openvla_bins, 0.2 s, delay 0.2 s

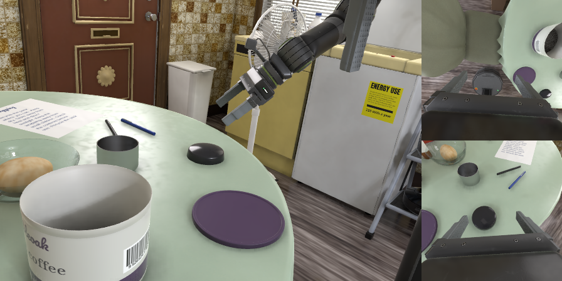R 34 -74 888, -77 60 21, -10 -44 89, 110. L 162 -50 268, -9 92 39, -72 -33 61, 110. Camera 386, 10 -92 -39

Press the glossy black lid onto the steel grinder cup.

131 133 124 125 132 130 255 128 128 128 128 128 128 255
